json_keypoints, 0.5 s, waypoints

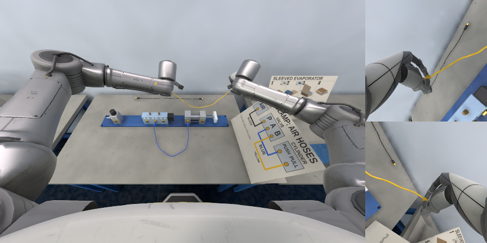R 739 -331 228, 9 -42 -90, 97 23 -1, 0, tips 18 40 122, 19 63 123, 7 49 67, -11 47 60. L 736 110 227, 9 42 -90, -97 24 1, 0, tips 18 -42 122, 22 -64 124, 7 -49 67, -11 -47 60. Base. Head 0 53. Camera 132 -1 713, 59 0 -80, 0 -100 0
{"right": {"points": [728.3, -279.7, 335.7, 728.9, -332.8, 227.6, 748.4, -328.2, 227.4], "thumb": [17.9, 39.9, 122.4], "index": [18.8, 63.1, 123.0], "middle": [7.2, 48.8, 67.5], "ring": [-10.9, 47.1, 60.0]}, "left": {"points": [725.5, 59.5, 336.0, 726.3, 112.0, 227.6, 745.7, 107.3, 227.3], "thumb": [18.2, -41.6, 122.2], "index": [21.9, -64.0, 123.6], "middle": [7.2, -48.6, 67.5], "ring": [-10.9, -46.5, 60.0]}, "base": [0.0, 0.0, 0.000], "head": [0.000, 0.929]}

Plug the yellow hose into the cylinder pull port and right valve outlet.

{"right": {"points": [626.1, -225.1, 336.3, 640.4, -276.0, 228.1, 657.0, -264.9, 226.9], "thumb": [21.9, 69.9, 105.4], "index": [24.7, 37.1, 106.1], "middle": [7.2, 48.2, 66.9], "ring": [-10.9, 47.8, 59.2]}, "left": {"points": [623.6, 94.3, 336.2, 637.5, 145.4, 228.1, 654.5, 134.0, 226.8], "thumb": [23.1, -70.8, 105.2], "index": [25.0, -37.2, 105.6], "middle": [7.1, -48.4, 66.8], "ring": [-10.9, -46.5, 60.1]}, "base": [0.2, 0.3, 0.000]}
